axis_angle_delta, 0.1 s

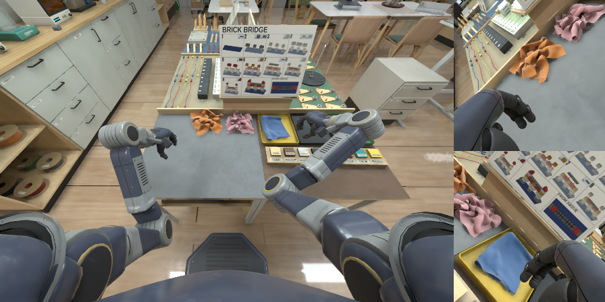R 551 -326 162, 19 6 -98, 93 29 20, 26, tips 15 26 124, 24 67 125, 7 68 125, -10 40 66, -22 39 59. L 470 237 143, 0 1 -100, -98 20 0, 55, tips 15 -12 124, 24 -82 125, 6 -82 125, -10 -40 66, -21 -40 59. Base. Head 0 54. Camera 106 0 643, 58 0 -81, 0 -100 0

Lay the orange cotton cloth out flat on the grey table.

right position: 0.0 -0.1 0.0; gripper: 2.7; thumb: 0.0 0.0 0.0; index: 0.0 0.0 0.0; ring: 0.0 0.0 0.0; little: 0.0 0.0 0.0
left position: 0.0 -0.1 0.0; gripper: 5.5; thumb: 0.0 0.0 0.0; middle: 0.0 0.0 0.0; ring: 0.0 0.0 -0.1; little: 0.0 0.0 0.0
base: 0.0 0.4 0.0
